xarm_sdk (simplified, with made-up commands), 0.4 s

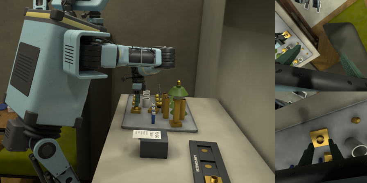R 450 -48 880, 0 0 -100, 73 69 0, 41. L 353 249 1213, 0 0 -100, 0 100 0, 110. Base. Camera -516 -1195 1382, 62 73 -28, 77 -64 4
right.set_servo_cartesian([450.5, -48.3, 880.0, -180.0, 0.3, 133.4])
right.set_gripper_position(313)
left.set_servo_cartesian([353.3, 249.0, 1212.8, -180.0, 0.0, -180.0])
left.set_gripper_position(850)
base.move(0.0, 0.0, 0.0)

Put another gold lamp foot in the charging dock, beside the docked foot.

right.set_servo_cartesian([448.6, -48.4, 870.0, -180.0, 0.3, 133.3])
left.set_servo_cartesian([353.5, 249.0, 1212.5, -180.0, 0.0, -180.0])
base.move(0.0, 0.2, 0.0)
